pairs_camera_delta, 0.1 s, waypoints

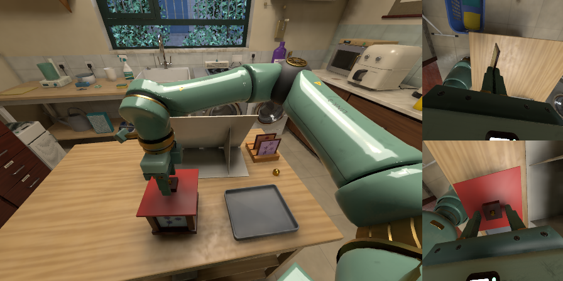R -111 105 388, 0 79 61, -2 -61 79, 54. L -582 95 254, 0 78 62, -1 -62 78, 3. Base. Head -31 38. Camera 500, 0 -79 -62

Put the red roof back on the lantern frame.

R: position x=+6 y=-17 z=-15 rotation rx=-0.1 ry=-0.7 rz=+0.4 | L: position x=+0 y=+0 z=+0 rotation rx=-0.1 ry=-0.4 rz=+0.3 grip=-3 | base forward=+0 left=+0 turn_left=+0.1 | head pan=+0.6 tilt=+0.1
